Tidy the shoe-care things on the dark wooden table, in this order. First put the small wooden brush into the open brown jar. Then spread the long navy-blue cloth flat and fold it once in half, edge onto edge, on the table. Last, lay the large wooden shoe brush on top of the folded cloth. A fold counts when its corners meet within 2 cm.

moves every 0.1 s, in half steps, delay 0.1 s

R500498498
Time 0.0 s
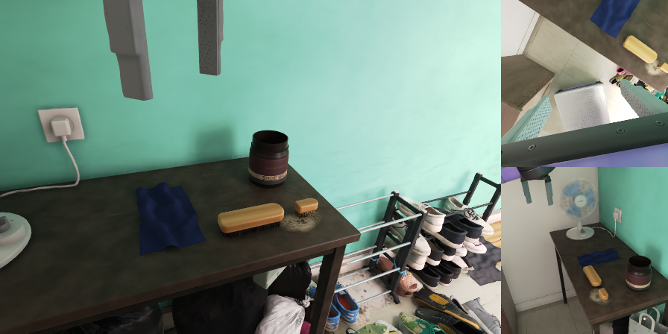C528 R480519329500600500540500592110e560465354

R500502498
R500516498e500518500
R500534498e500536500
R500544500e500546500
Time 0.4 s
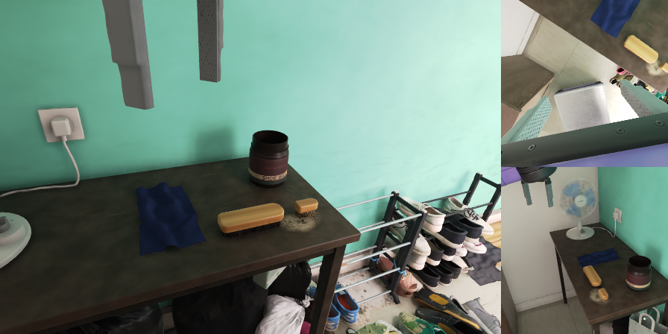C528 R480523329500600500540500592110e560469354

R500548500e500548500
R500548498e500548500
R502542498e500544500
R502530498e500536500
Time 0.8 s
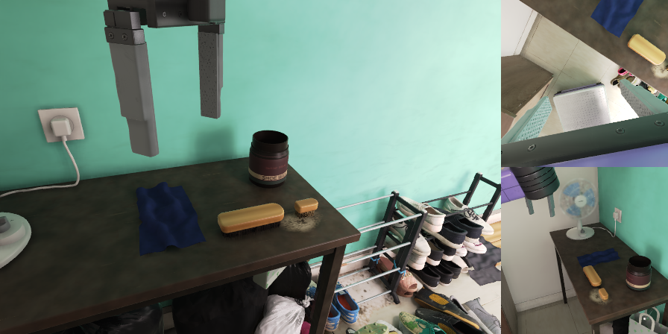C528 R480534329500600500540500592110e560480355

R500514498e500522498
hold
hold
hold
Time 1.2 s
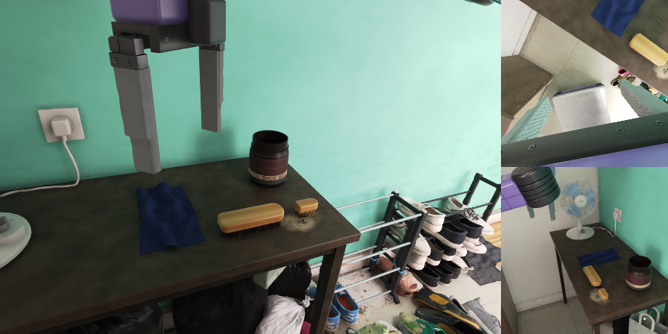C528 R480536329500600500540500592110e560482354

hold
R505504509500508500500
R512512521500520500493
R521526541500536500500
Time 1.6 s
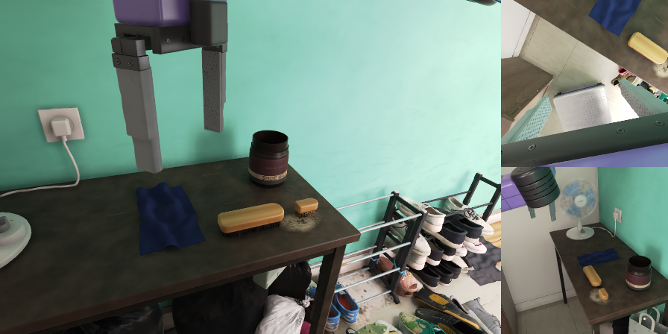C528 R481538332500600500547500588110e562483354

R530536558500550500487
R538542569500560500500
R542546571502564500494
R546548572502566500500
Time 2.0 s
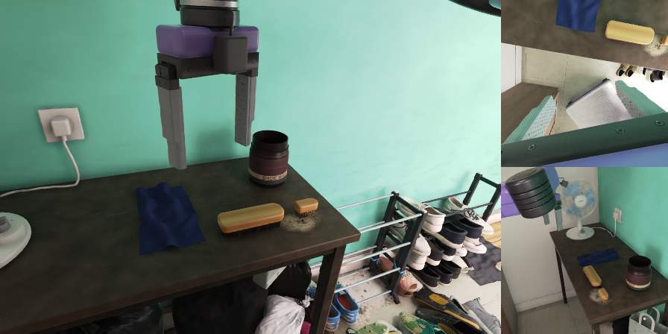C528 R489548346500600500580500560091e573488353

R548548570502566500493
R550548568500568500500
R553548565500568500494
R553546563502566500500
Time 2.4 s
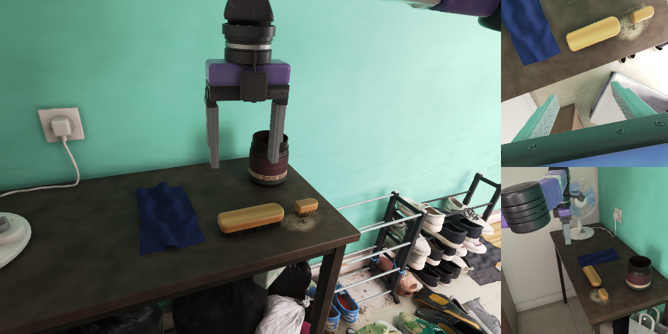C528 R500559362500600499599500511078e585493350

R556546559502566500494
R556548551502566500500
R559548545502566500494
R559546543502566500500
